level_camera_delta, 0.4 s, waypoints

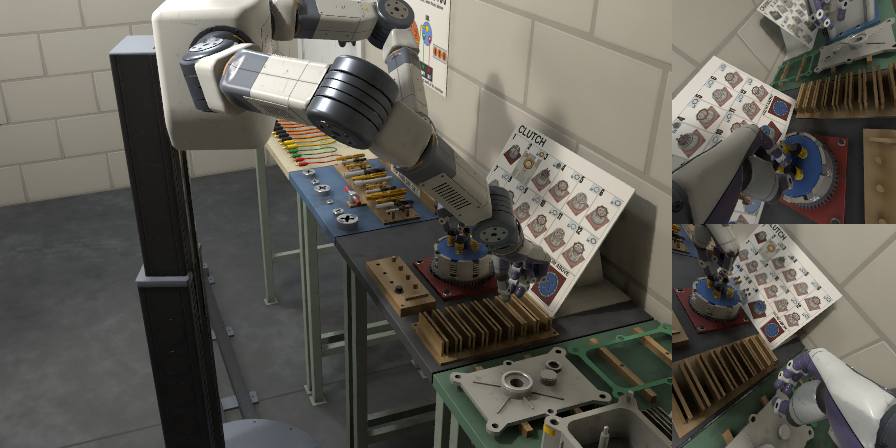R 292 725 1112, 0 100 0, 72 0 69, 10, tips 15 34 124, 23 59 125, 6 59 126, -10 40 66, -21 39 59. L 236 769 1438, -1 100 1, -87 -2 49, 1, tips 15 -35 124, 16 -58 125, 7 -44 63, -10 -41 57, -22 -41 52. Base. Camera 1746, -1 46 89, 100 2 0

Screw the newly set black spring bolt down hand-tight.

R499500500500500500500t501500500r500500500l501500499 L498499498499499500506t500506500i499494500m500501501r500501500l501501501 B500500500
